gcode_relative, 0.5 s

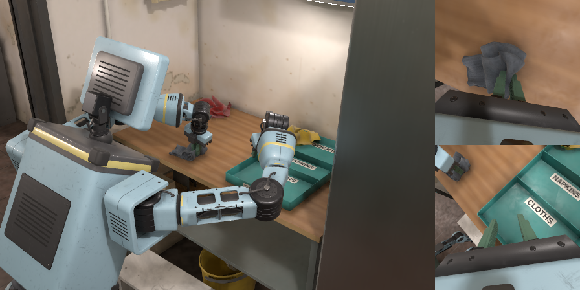R 628 -253 138, 32 47 -83, 82 -57 -1, 43. L 637 75 27, 11 26 -96, 3 -97 -26, 11. Base. Camera -620 -1073 969, 68 56 -47, 63 -77 0

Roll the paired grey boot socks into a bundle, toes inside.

T2 G91 G1 X9.3 Y-35.4 Z6.4 A-2.4 B-2.6 C-0.4 S5.1
